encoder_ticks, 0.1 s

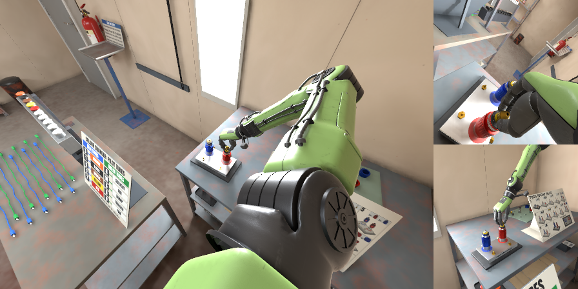R joints -52 92 94 -1 83, 377 -503 990, 2 -6 -100, 99 15 1, 13, tips 15 31 124, 24 58 125, 7 60 125, -10 40 59. Torso joints 882. Base. Head -52 50. Camera 97 -61 1633, 40 -51 -77, -79 -61 0
1455,3093,3113,2032,2989,13,15,31,124,24,58,125,7,60,125,-10,40,59,882,0,0,2048,1456,2617

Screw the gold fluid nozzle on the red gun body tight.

1447,3100,3123,1993,3082,0,16,41,121,23,52,124,6,55,123,-10,41,57,882,0,0,2048,1456,2617
